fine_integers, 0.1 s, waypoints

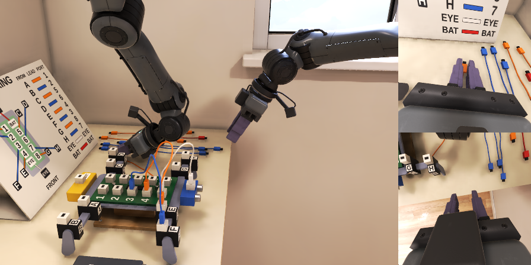R 407 44 113, 0 50 -86, 100 0 0, 32. L 440 380 20, 14 86 -50, 99 -16 -1, 13. Base. Camera -531 21 504, 92 11 -38, 12 -99 0
40730,4436,11258,-19213,-19281,-5214,3195,44046,37973,1995,-17324,-14650,-9957,1295,0,0,0

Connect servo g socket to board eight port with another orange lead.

40639,4424,11261,-19252,-19237,-5173,3195,44244,37997,2595,-17329,-14651,-9953,0,-68,6,1
